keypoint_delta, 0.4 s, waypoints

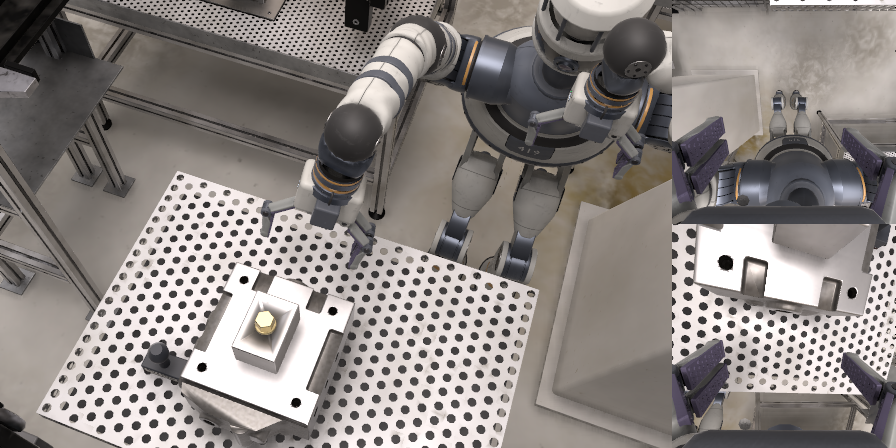R -23 879 467, -23 96 -14, -96 -20 19, 120. L 365 829 596, 2 100 5, -94 0 35, 120. Camera 1956, 1 87 50, 100 -2 0

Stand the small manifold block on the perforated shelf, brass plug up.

R481431492499437379502481415 L500501500500499500500499500
